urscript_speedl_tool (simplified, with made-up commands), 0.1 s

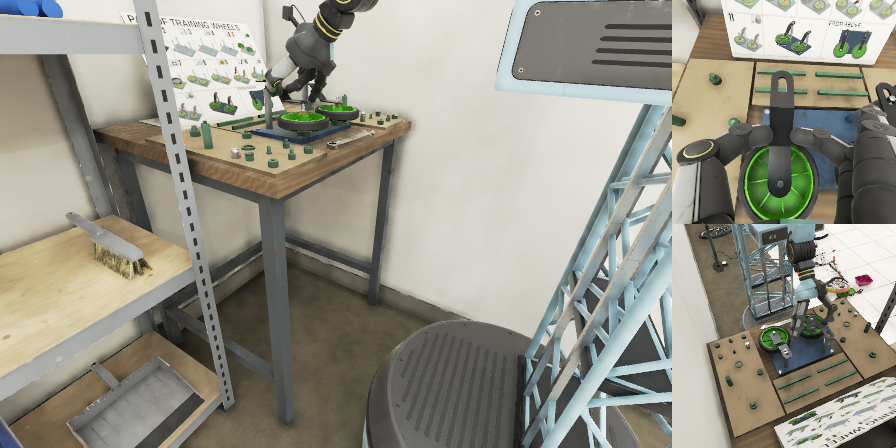R -126 103 847, -57 72 40, 55 -3 84, 21, tips 0 -26 158, 30 106 172, 0 18 160, -30 95 176. Base. Camera 1012, 2 49 87, 100 -3 0

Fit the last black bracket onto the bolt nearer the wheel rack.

speedl(in_tool([0.000, 0.000, 0.000, 0.00, 0.00, 0.00]), a=5)
rq_move(245)
set_thumb([0.000, 0.000, 0.000])
set_index([0.000, 0.010, -0.010])
set_middle([0.000, 0.000, 0.000])
set_ring([0.000, 0.020, -0.010])
set_base([0.000, 0.000, 0.00])
